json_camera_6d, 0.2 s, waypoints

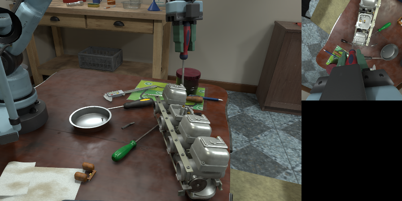R 99 -155 665, 6 95 30, -85 20 -49, 32. Camera 424, 3 -88 -48
{"arm": {"position": [0.099, -0.155, 0.665], "rotation": [0.525, 0.221, -0.822, -0.849, 0.204, -0.488], "gripper": 0.032}}

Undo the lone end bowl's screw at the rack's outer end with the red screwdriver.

{"arm": {"position": [0.099, -0.156, 0.666], "rotation": [0.883, 0.115, -0.456, -0.466, 0.338, -0.817], "gripper": 0.022}}
